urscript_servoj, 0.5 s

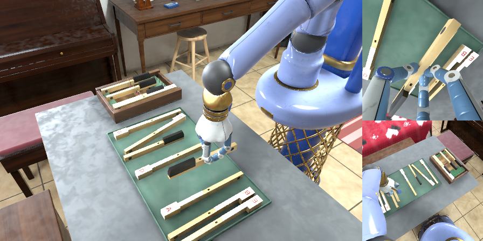R joints -40 43 -35 91 29 55 -96, 550 139 117, 0 1 -100, -1 100 1, 5, tips 0 -16 145, 4 6 144, -6 6 144. Torso joints 542. Base. Camera 878 526 675, -39 -65 -65, -86 52 0
servoj([-0.6937, 0.7504, -0.6126, 1.5960, 0.5068, 0.9585, -1.6740])
rq_move(246)
set_thumb([0.000, -0.016, 0.145])
set_index([0.004, 0.006, 0.144])
set_middle([-0.006, 0.006, 0.144])
set_torso([0.542])
set_base([0.000, 0.000, 0.0000])

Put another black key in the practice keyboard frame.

servoj([-0.6628, 0.7634, -0.6555, 1.6019, 0.5339, 0.9797, -1.5392])
rq_move(192)
set_thumb([0.000, 0.016, 0.124])
set_index([-0.028, -0.016, 0.110])
set_middle([0.025, -0.014, 0.112])
